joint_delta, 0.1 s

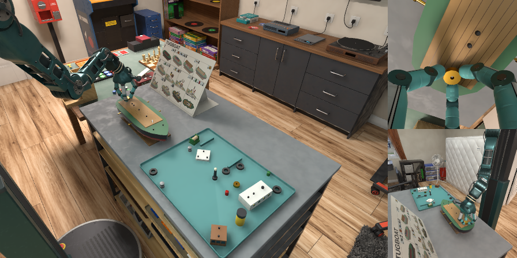R joints -37 24 74 -27 -69 -136, 497 256 937, -1 -1 -100, -100 6 1, 23, tips 0 -20 152, 17 10 151, -16 9 152. Torso joints 828. Base. Camera 36 -767 1586, 52 58 -63, 74 -67 0

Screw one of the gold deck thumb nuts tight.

R535475539666572224498t500501499i499499500m501499500 B500500500
